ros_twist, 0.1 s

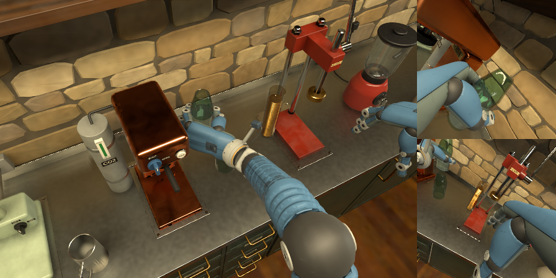R 508 -225 271, 0 0 -100, 100 0 0, 154, tips 26 -17 196, 37 167 198, 7 168 200, -22 168 194. L 925 195 249, 90 -36 -25, -38 -92 -3, 34, tips 27 -42 197, 37 -103 199, 7 -101 199, -22 -112 193. Camera 272 492 1048, 53 -26 -81, -45 -89 0

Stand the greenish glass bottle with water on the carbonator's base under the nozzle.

right_twist: {linear: {x: 0.000, y: 0.000, z: 0.000}, angular: {x: 0.00, y: 0.00, z: 0.00}}
right_gripper: {position: 0.154}
right_thumb: {thumb_x: 0.000, thumb_y: 0.000, thumb_z: 0.000}
right_index: {index_x: 0.000, index_y: 0.000, index_z: 0.000}
right_middle: {middle_x: 0.000, middle_y: 0.000, middle_z: 0.000}
right_ring: {ring_x: 0.000, ring_y: 0.000, ring_z: 0.000}
left_twist: {linear: {x: -0.167, y: 0.105, z: -0.109}, angular: {x: 0.02, y: -0.03, z: 0.03}}
left_gripper: {position: 0.019}
left_thumb: {thumb_x: 0.000, thumb_y: 0.000, thumb_z: 0.000}
left_index: {index_x: 0.000, index_y: 0.000, index_z: 0.000}
left_middle: {middle_x: 0.000, middle_y: 0.000, middle_z: 0.000}
left_ring: {ring_x: 0.000, ring_y: 0.000, ring_z: 0.000}
